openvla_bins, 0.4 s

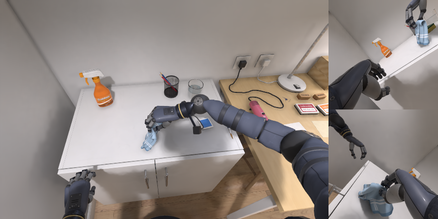R -46 84 687, -43 60 68, -90 -23 -37, 0, tips 16 44 122, 21 58 126, 4 57 125, -12 52 121, -28 54 110. L -267 271 616, -9 10 99, 14 99 -9, 31, tips 15 -24 124, 21 -70 125, 4 -70 125, -13 -70 121, -28 -72 109. Camera 1444, 0 -63 -77

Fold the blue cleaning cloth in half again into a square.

139 118 117 132 169 93 1 128 128 128 128 128 128 128 128 128 128 128 128 128 128 128 128 128 128 128 128 128 81 128 128 128 128 128 128 128 128 128 128 128 128 128 128 128
